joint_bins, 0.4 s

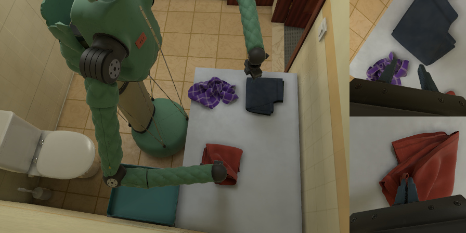R joints 6 42 -22 101 54 -87 11, 616 -371 56, -4 23 -97, -19 95 24, 3. L joints 59 47 -86 112 63 -81 -72, 649 180 184, 0 1 -100, 66 -75 0, 50. Torso joints 948. Base. Camera 645 -664 1547, -23 33 -92, 94 33 -11

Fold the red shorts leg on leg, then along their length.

124 127 149 104 184 129 93 0 128 128 128 128 128 128 128 117 128 128 128 128
